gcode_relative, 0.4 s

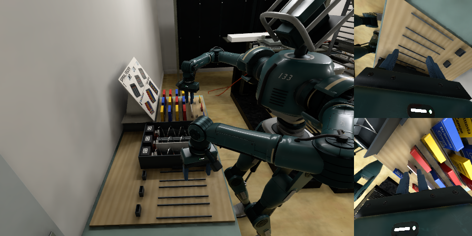R 372 -342 149, -2 2 -100, 74 -67 -3, 21. L 497 186 148, 3 -6 -100, 100 4 3, 72. Base. Camera 640 605 678, -16 -82 -55, -97 22 -5

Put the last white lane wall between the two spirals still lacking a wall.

T1 G91 G1 X-24.5 Y-75.3 Z-0.1 A0.6 B0.6 C15.8 S17.9
T2 G91 G1 X0.0 Y0.0 Z0.0 A0.0 B0.0 C0.0 S71.8
